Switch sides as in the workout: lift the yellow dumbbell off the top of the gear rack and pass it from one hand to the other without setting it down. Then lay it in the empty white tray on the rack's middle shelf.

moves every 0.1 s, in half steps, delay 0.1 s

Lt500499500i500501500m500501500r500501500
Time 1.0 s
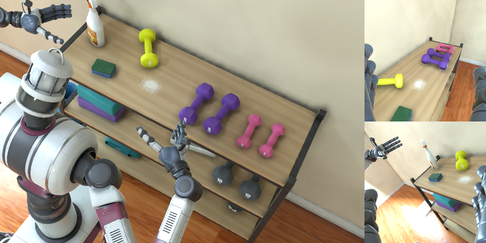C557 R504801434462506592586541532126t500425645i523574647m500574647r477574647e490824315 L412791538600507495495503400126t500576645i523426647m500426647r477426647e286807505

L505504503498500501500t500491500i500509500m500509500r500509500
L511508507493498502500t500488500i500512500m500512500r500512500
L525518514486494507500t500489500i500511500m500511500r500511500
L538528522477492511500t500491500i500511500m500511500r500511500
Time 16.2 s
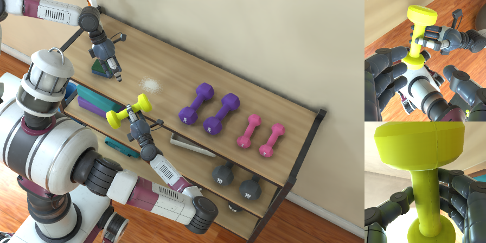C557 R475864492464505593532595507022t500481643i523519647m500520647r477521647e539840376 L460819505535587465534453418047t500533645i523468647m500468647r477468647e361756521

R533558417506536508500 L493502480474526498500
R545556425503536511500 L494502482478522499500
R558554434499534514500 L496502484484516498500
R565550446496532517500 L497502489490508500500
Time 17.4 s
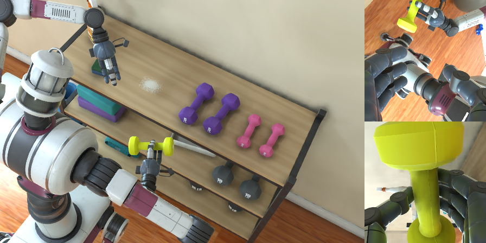C557 R498886466510505599514599494022t500480643i523519647m500520647r477521647e534837359 L458819500527576442518436425047t500533645i523468647m500468647r477468647e363768529

R500498500 L500502500
R498508500500500502500e508504510 L500514502e507496498
R498524500e517512523 L501530502498502501500e510494494
R500538500498500501500e521522532 L503542505e513498497
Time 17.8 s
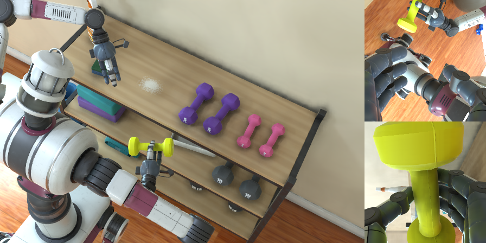C557 R498888466510505599514599493022t500480643i523519647m500520647r477520647e534837360 L458822500527576441518436425047t500533645i523468647m500468647r477468647e364767528

R500548500498500501500e522530534 L501552504e512504501
R497546497e521534532 L500550502500500500500e509512504
R499542498500500502500e518536527 L500546500e508516508
R500538500e519534525 L500542500e506520510
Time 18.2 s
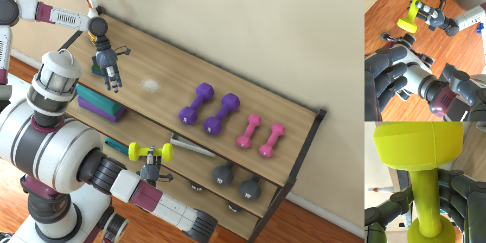C557 R498898466510507599513599492022t500480643i523519647m500520647r477521647e539844367 L459832501526576440518435426047t500533645i523468647m500468647r477468647e366769529

R498538500e517536525 L498542500498500501500e505522512
R498534500e515534522 L498536500e505522512
R498530500e516532520 L498534500500500500500e504522509
R498532500e516532520 L498534500e501524511
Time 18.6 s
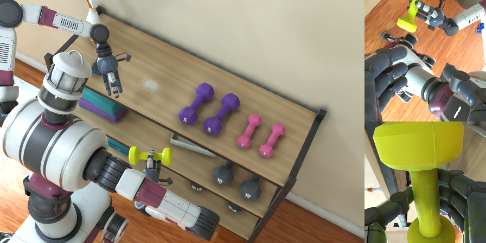C557 R498908466510507599513599491022t500480643i523519647m500520647r477520647e542852373 L459842501526575440518435426047t500533645i523468647m500468647r477468647e368773531

R498530500e514532518 L498534500e500530516
R500528500e514532518 L499532498e495544528
R500530500e516534520 L497534495e491564543
R500530502e515536522 L499534498e489574551
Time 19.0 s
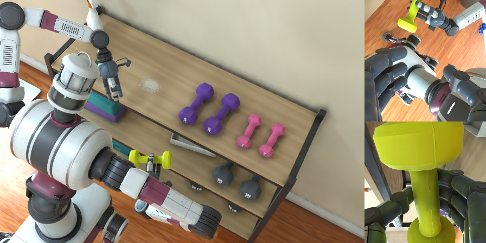C557 R498916466510507599513599491022t500480643i523519647m500520647r477520647e545860377 L459849500526576440518435426047t500533645i523468647m500468647r477468647e368780535

R500528502502500500500e515536522 L499532498502500499500e490574549
R500524500502500499500e515534522 L497526495e491570543
R500516500502500499500e516528520 L497518495502500499500e493560535
R500504502e512514517 L497506495502500499500e495534519
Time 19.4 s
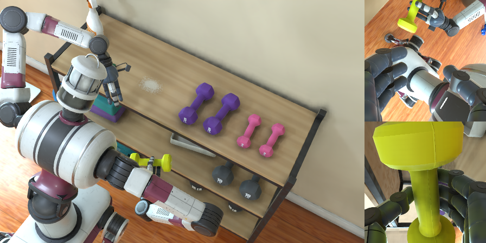C557 R499922466510507599514599492022t500480643i523519647m500520647r477521647e548868382 L459856500527576441518436425047t500533645i523468647m500468647r477468647e366796545

R500494502502500500500
R499492498502500500500
hold
Rt500520493m500479491r500477490
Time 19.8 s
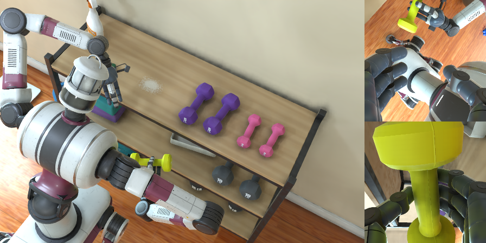C557 R499922466510505599514599494022t500480643i523519647m500520647r477520647e550870384 L458856499527577442518437424047t500533645i523468647m500468647r477468647e365799547

hold
R505498505
R513500515498502501500
R525504531495504503500
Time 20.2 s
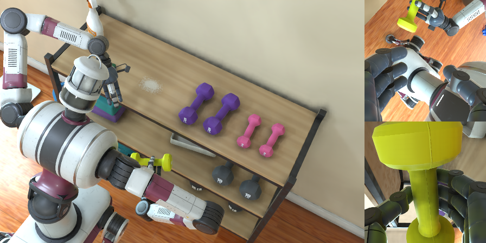C557 R499923467510505599514599493022t500479644i523518646m500519646r477520646e550870385 L458856499527577442518437425047t500533645i523468647m500468647r477468647e365800547

R539508549492506506500 L498500500
R556512565490508508500
R566514576487508509500
R569516581485510509500
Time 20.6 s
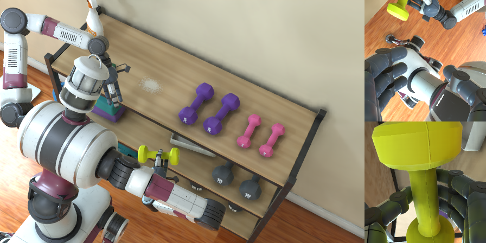C557 R509926479514511598510599487022t500479644i523518646m500519646r477520646e551869387 L458856500527577442518437425047t500533645i523468647m500468647r477468647e365800548

R571516581485510509500t500526487i500484494m500483494r500482494
R573516582487510509500
R573516582487510509500
R572516584485510509500
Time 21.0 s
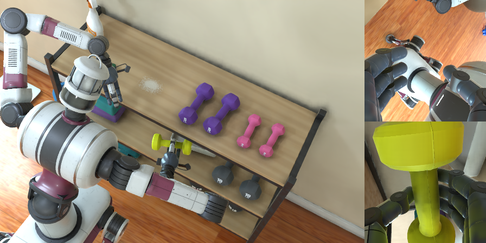C557 R524931496520522596502597478022t500481643i523520647m500520647r477521647e554868394 L458856500527577442518437425047t500533645i523468647m500468647r477468647e365800547

R572516584485510509500
R566512576488510507500
R558510566488508507500t500522489i500481493e505504538
R544506548490506506500
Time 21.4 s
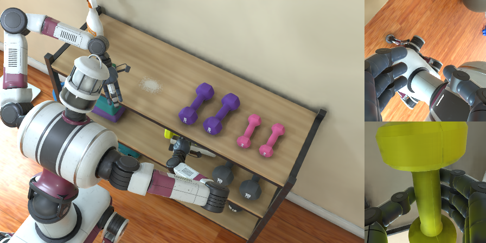C557 R539936513524531592495595469022t500482642i523521647m500522647r477522648e556869404 L458856500527577442518437425047t500533645i523468647m500468647r477468647e365800547

R530502530495504503500
R513496515498504501500
R505494505
hold
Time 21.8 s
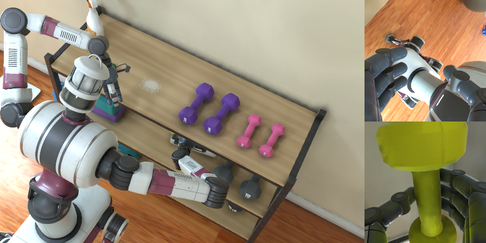C557 R544937519526535590492594466022t500482642i523521647m500522647r477522648e556870409 L458856500527577442518437425047t500533645i523468647m500468647r477468647e365800548

hold
hold
Re497506487
Re492518475
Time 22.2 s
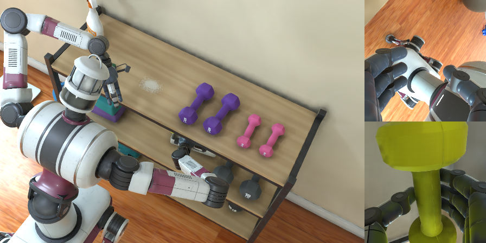C557 R544937520527535590492594466022t500482642i523521647m500522647r477522648e556870409 L458856500527577442518437425047t500533645i523468647m500468647r477468647e365800548

R499496496e489526470
Re489526470
Re486528472
Re486526472
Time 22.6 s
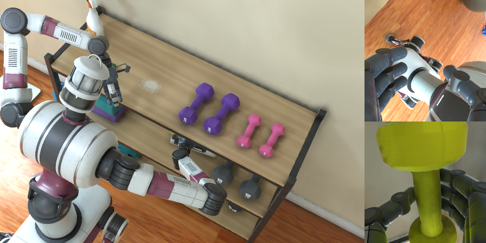C557 R544938520527536590492593465022t500483642i523521647m500522647r477522648e554875405 L458856500527577442518437425047t500533645i523468647m500468647r477468647e365800548

Re484528473
R500492500e483528475
Re481528475
Re480530474
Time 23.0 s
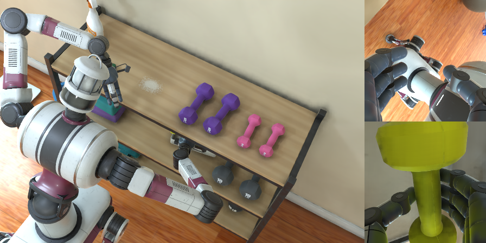C557 R544938520526536590492593465022t500483642i523521647m500522647r477522648e551882399 L458856500527577442518437425047t500533645i523468647m500468647r477468647e365800548

Re477532476
R500492498e477532476
Re475534477
Re478528482
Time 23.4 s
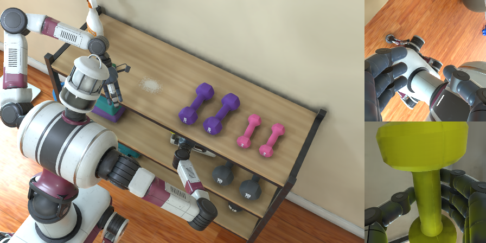C557 R544938520526536590492593465022t500483642i523521647m500522647r477522648e546889395 L458856500527577442518437425047t500533645i523468647m500468647r477468647e365800548

hold
hold
hold
R507494506500500502500
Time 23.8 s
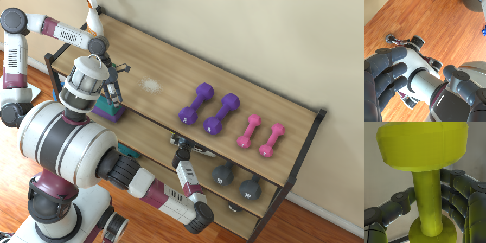C557 R544937520526536590493593465022t500483642i523521647m500522647r477522648e543893393 L458856500527577442518437425047t500533645i523468647m500468647r477468647e365800548

R515494514497500503500
R530498530495502505500t500521490i500480493m500479492e526478537
R541506541490502506500e532470553
R549516545486504507500e528474561
